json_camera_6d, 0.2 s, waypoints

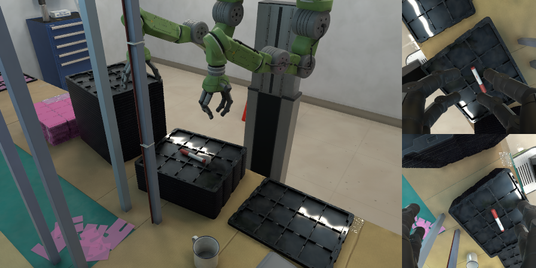R -247 -217 1230, 1 85 53, 90 -23 36, 126, tips 18 -74 147, 18 74 147, -18 74 147, -18 -74 147. L 54 -80 1084, 1 85 52, -91 23 -35, 30, tips 18 27 146, 18 -19 145, -18 -19 145, -18 19 145. Camera 909, -1 -85 -53
{"right": {"position": [-0.247, -0.217, 1.230], "rotation": [-0.428, -0.475, 0.769, 0.904, -0.235, 0.358], "gripper": 0.126, "thumb": [0.018, -0.074, 0.147], "index": [0.018, 0.074, 0.147], "middle": [-0.018, 0.074, 0.147], "ring": [-0.018, -0.074, 0.147]}, "left": {"position": [0.054, -0.080, 1.084], "rotation": [0.420, 0.473, -0.775, -0.908, 0.228, -0.352], "gripper": 0.030, "thumb": [0.018, 0.027, 0.146], "index": [0.018, -0.019, 0.145], "middle": [-0.018, -0.019, 0.145], "ring": [-0.018, 0.019, 0.145]}}

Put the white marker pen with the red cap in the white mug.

{"right": {"position": [-0.249, -0.213, 1.232], "rotation": [-0.564, -0.437, 0.701, 0.826, -0.301, 0.477], "gripper": 0.126, "thumb": [0.018, -0.074, 0.147], "index": [0.018, 0.074, 0.147], "middle": [-0.018, 0.074, 0.147], "ring": [-0.018, -0.074, 0.147]}, "left": {"position": [0.033, -0.083, 1.109], "rotation": [0.556, 0.435, -0.708, -0.831, 0.294, -0.472], "gripper": 0.031, "thumb": [0.018, 0.026, 0.147], "index": [0.018, -0.026, 0.147], "middle": [-0.018, -0.026, 0.147], "ring": [-0.018, 0.026, 0.147]}}
